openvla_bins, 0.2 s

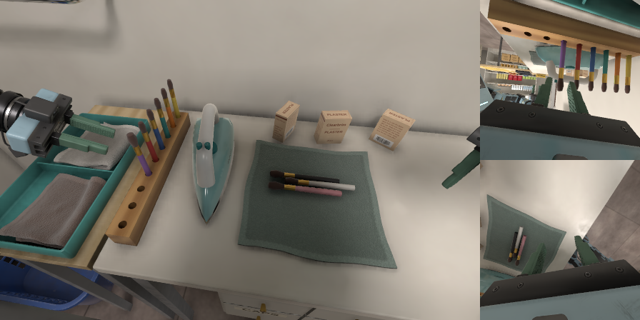R 327 51 319, 0 66 75, 49 65 -57, 56. L -260 -38 445, 87 29 39, 2 -82 57, 31. Base. Head 9 49. Camera 1284, 0 -66 -75

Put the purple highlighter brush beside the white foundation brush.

128 128 128 128 128 128 130 133 141 144 116 126 121 71 128 128 128 128 128
